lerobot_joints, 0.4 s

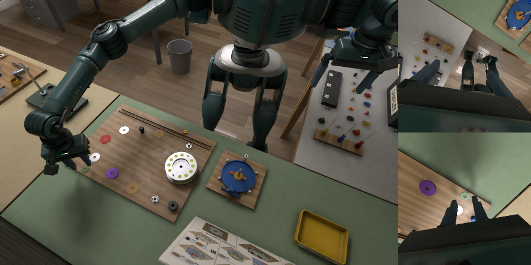R joints 69 47 -71 42 -102 82 -36, 554 -493 47, -1 0 -100, 50 -87 0, 34. L joints 98 65 -72 139 -68 103 -102, 278 222 277, 0 0 -100, 0 -100 0, 110. Torso joints 405. Base. Camera 802 -73 681, -58 -10 -81, -19 98 2
{"right_j1.pos": 68.8, "right_j2.pos": 46.9, "right_j3.pos": -71.4, "right_j4.pos": 42.3, "right_j5.pos": -101.8, "right_j6.pos": 81.6, "right_j7.pos": -35.8, "right_grip.pos": 31, "left_j1.pos": 98.5, "left_j2.pos": 64.5, "left_j3.pos": -72.4, "left_j4.pos": 138.9, "left_j5.pos": -68.2, "left_j6.pos": 103.4, "left_j7.pos": -102.4, "left_grip.pos": 100, "t1.pos": 404.5, "forward.pos": 0.0, "left.pos": 0.0, "turn_left.pos": 0.0}

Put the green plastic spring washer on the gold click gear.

{"right_j1.pos": 67.1, "right_j2.pos": 43.9, "right_j3.pos": -71.6, "right_j4.pos": 36.9, "right_j5.pos": -101.7, "right_j6.pos": 78.6, "right_j7.pos": -38.3, "right_grip.pos": 31, "left_j1.pos": 98.5, "left_j2.pos": 64.6, "left_j3.pos": -72.4, "left_j4.pos": 138.9, "left_j5.pos": -68.2, "left_j6.pos": 103.4, "left_j7.pos": -102.4, "left_grip.pos": 100, "t1.pos": 404.5, "forward.pos": -0.2, "left.pos": 0.0, "turn_left.pos": 0.0}
